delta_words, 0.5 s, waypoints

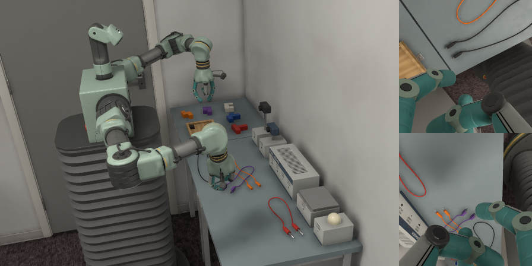R 29 823 1212, 12 93 34, -87 -6 48, 31, tips 0 28 102, 19 11 147, -19 11 147. L -28 747 1769, 0 100 0, 19 0 -98, 31, tips 0 -29 102, 18 -11 147, -18 -11 147. Base. Camera 1033, -3 46 89, 100 7 0

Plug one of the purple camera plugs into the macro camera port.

R right 42 down 54 away 118 tipnear 1 ccw 37 tipright 17 close 1t500500500i500500500m500500500 L right 0 tipaway 0 close 1t500501499i501500500m499500500 B500500500
